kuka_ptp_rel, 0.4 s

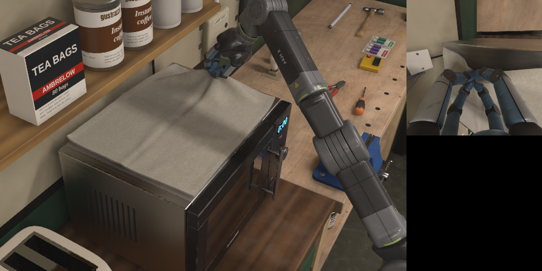R joints 41 39 -65 35 -123 -91 18, 345 -556 346, 36 -39 -85, 9 92 -38, 4, tips 0 -10 144, 11 -3 145, -3 10 144, -9 0 144. Camera 702 626 1093, -21 -76 -62, -97 25 3

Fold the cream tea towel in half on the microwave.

PTP_REL {A1 -1.69, A2 -0.99, A3 -0.67, A4 1.18, A5 -0.42, A6 0.93, A7 0.69}
GRIP(0.0)
